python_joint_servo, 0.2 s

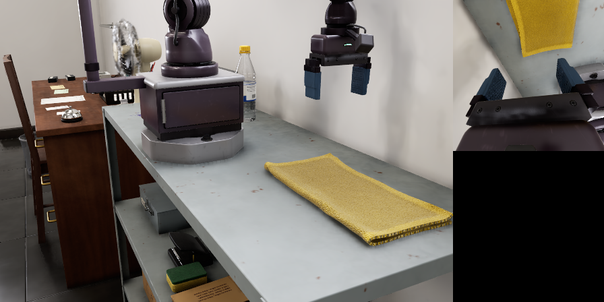R joints -40 24 -3 123 2 34 40, 265 205 1003, 0 0 -100, -7 -100 0, 94. Camera 925 -323 1153, -87 38 -31, 41 91 -2
arm.servo_j([-0.704, 0.412, -0.052, 2.140, 0.037, 0.589, 0.694])
arm.gripper.move(0.094)

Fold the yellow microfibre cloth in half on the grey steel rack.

finish()
